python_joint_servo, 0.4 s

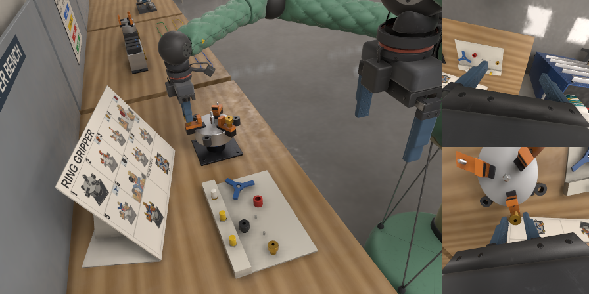R joints 103 38 -98 82 -80 91 -140, 907 -225 153, 0 0 -100, -7 100 0, 32. L joints 140 54 -115 109 121 -97 51, 655 302 375, 0 0 -100, 0 100 0, 110. Torso joints 552. Camera 964 657 686, -13 -78 -61, -97 24 -10
right.servo_j([1.806, 0.658, -1.716, 1.431, -1.395, 1.589, -2.445])
right.gripper.move(0.032)
left.servo_j([2.438, 0.944, -1.999, 1.898, 2.114, -1.701, 0.883])
left.gripper.move(0.110)
torso.move(0.552)

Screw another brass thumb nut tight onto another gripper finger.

right.servo_j([1.794, 0.659, -1.696, 1.431, -1.406, 1.601, -2.723])
